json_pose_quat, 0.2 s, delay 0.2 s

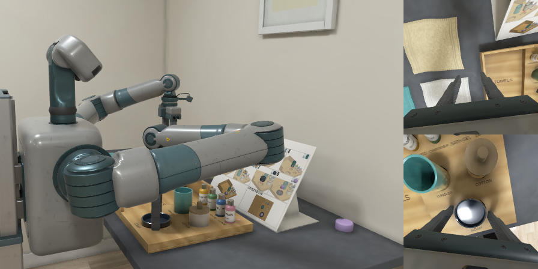R 331 60 842, 0 0 -100, -43 -90 0, 104. L 540 453 979, 0 1 -100, -1 -100 -1, 60. Base. Camera -102 -1007 1324, 47 86 -18, 88 -47 3
{"right": {"position": [0.331, 0.060, 0.842], "rotation": [0.000, 0.976, -0.219, 0.000], "gripper": 0.104}, "left": {"position": [0.540, 0.453, 0.979], "rotation": [0.003, -1.000, 0.003, 0.001], "gripper": 0.060}, "base": [0.000, 0.000, 0.000]}

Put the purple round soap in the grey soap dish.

{"right": {"position": [0.336, 0.045, 0.885], "rotation": [-0.001, 0.977, -0.215, 0.003], "gripper": 0.107}}
